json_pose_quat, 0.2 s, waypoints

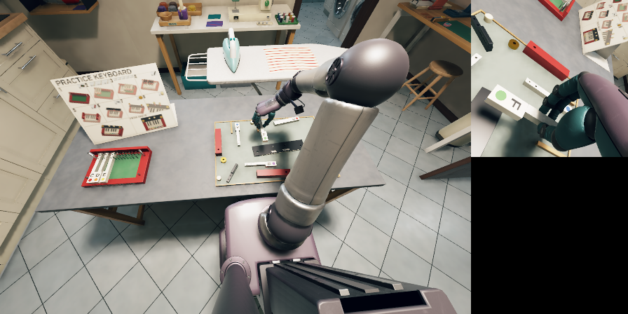R 486 -10 109, -1 5 -100, 0 100 5, 8, tips 15 36 124, 24 59 125, 6 59 125, -10 43 56, -22 42 51. Base. Head -4 60. Camera 9 148 666, 50 -4 -87, -8 -100 0
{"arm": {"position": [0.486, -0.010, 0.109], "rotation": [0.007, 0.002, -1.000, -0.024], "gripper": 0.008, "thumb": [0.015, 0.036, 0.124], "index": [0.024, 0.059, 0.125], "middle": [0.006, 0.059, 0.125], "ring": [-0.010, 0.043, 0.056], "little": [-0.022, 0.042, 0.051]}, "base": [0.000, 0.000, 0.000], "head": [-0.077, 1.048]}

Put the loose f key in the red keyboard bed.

{"arm": {"position": [0.472, 0.077, 0.116], "rotation": [0.007, 0.002, -1.000, -0.026], "gripper": 0.000, "thumb": [0.016, 0.046, 0.121], "index": [0.023, 0.054, 0.123], "middle": [0.006, 0.054, 0.123]}}
